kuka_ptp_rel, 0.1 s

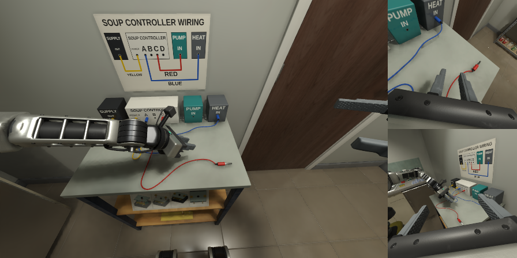R joints -13 38 59 125 -52 90 -40, 288 -312 1146, 47 87 -14, 88 -48 3, 110. L joints 84 41 -105 121 -134 36 45, 420 -2 938, 38 -63 -68, -84 -55 4, 30. Torso joints 430. Base. Camera 122 -4 1306, 71 -4 -70, -5 -100 0

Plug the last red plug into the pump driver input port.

L: PTP_REL {A1 2.03, A2 -2.45, A3 -2.42, A4 -0.76, A5 2.06, A6 -2.46, A7 -2.17}
